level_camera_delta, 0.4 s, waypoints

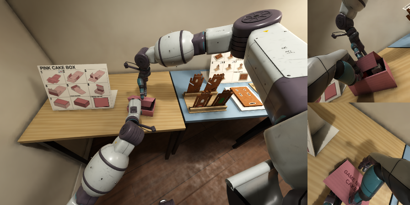R -73 548 534, 3 81 -59, -5 59 80, 97, tips 23 -3 153, 30 114 155, 6 114 154. L -105 565 440, -9 80 59, 10 60 -80, 0, tips 18 -56 152, 30 -63 154, 5 -64 154. Base. Camera 642, 0 76 65, 100 0 0

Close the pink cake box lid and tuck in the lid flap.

R500501501497500500477t500514501i500501500m501500500 L500500500501500500500t505488496i499508497m501504498 B500500500
